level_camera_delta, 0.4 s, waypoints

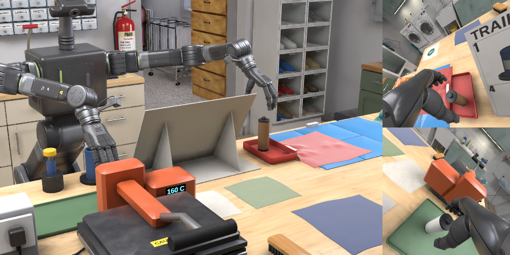R -250 578 1403, 0 100 0, 59 0 -81, 79, tips 15 0 125, 21 94 126, 4 95 125, -12 94 121, -28 95 107. L 248 512 1863, -1 100 -3, -79 1 61, 89, tips 15 5 124, 21 -98 126, 4 -99 126, -13 -99 121, -27 -95 107. Base. Camera 1539, 0 31 95, 100 0 0

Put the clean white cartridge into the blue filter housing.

R500500501500500500499t500500500i500500500m500501500r500500500l500500500 L352497507482494513499t500500500i500500500m500499500r500499500l499497499 B500500500
